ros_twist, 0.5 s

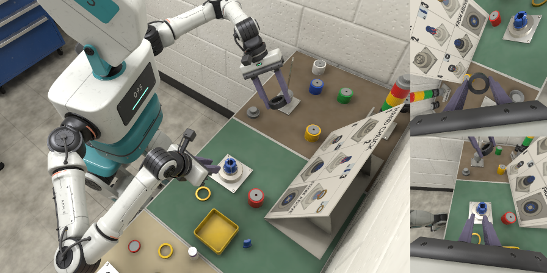R 425 -94 121, 24 55 -80, 92 -40 0, 23. L 546 196 152, 52 -24 -82, -85 -26 -46, 58. Camera 661 -535 970, -29 51 -81, 92 39 -8

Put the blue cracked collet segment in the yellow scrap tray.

right_twist: {linear: {x: 0.042, y: 0.106, z: -0.033}, angular: {x: 0.03, y: -0.02, z: 0.20}}
right_gripper: {position: 0.015}
left_twist: {linear: {x: 0.000, y: 0.000, z: 0.000}, angular: {x: 0.00, y: 0.00, z: 0.00}}
left_gripper: {position: 0.049}
